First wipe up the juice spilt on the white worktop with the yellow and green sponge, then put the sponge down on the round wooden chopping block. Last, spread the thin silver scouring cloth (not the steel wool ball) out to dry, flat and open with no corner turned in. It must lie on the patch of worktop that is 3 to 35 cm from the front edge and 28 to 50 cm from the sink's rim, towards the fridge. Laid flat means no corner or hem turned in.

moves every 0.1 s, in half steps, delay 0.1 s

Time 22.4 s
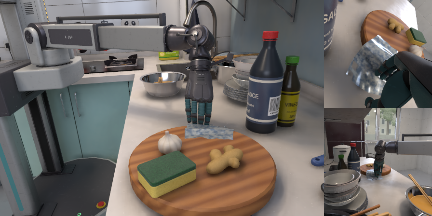C522 R528570408500599517486517402049t515515622i521579623m504580623r488581620l472584606e507515440

hold
R500502498
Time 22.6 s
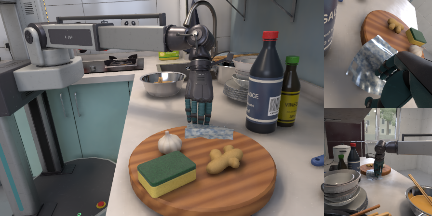C522 R528570408500599517486517402050t515515622i521580623m504580623r488581620l472582606e507515440

hold
R502500500
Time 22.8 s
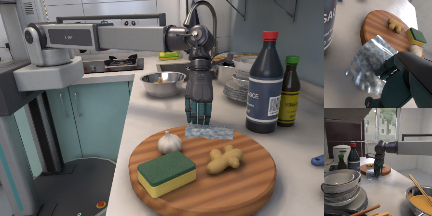C522 R528570408500599517486517402050t515515622i521580623m504580623r488581620l472582606e507515440

hold
hold
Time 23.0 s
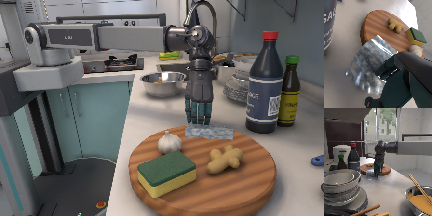C522 R529570408500599517486517402050t515515622i521580623m504580623r488581620l472582606e507515440

hold
R500502504
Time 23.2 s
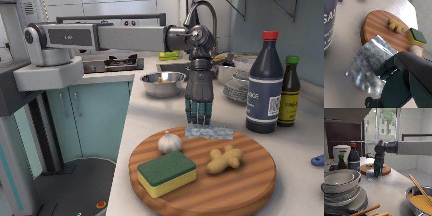C522 R529570408500599517486517402050t515515622i521580623m504580623r488581620l472582606e507515440

R503504508
R503504510
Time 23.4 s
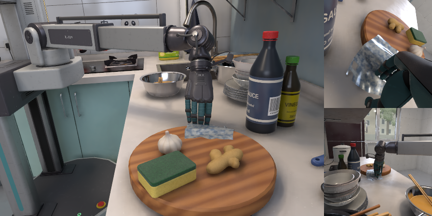C522 R529571408500599517486517402050t515515622i521580623m504580623r488581620l472582606e507515440

R503504510498500498500
R503504510
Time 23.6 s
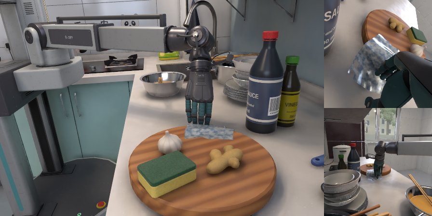C522 R529571409500599517486517402050t515515622i521580623m504580623r488581620l472582606e507516441

R503504510
R503504510
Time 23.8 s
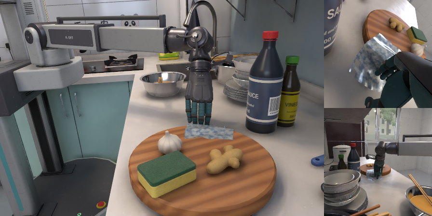C522 R529571410501599516486516402050t515515622i521580623m504580623r488581620l472582606e507516442

R503504512
R505504511
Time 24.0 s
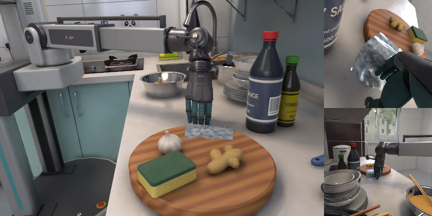C522 R529572411501599516486516402050t515515622i521580623m504580623r488581620l472582606e507517443

R505504509
R503506506
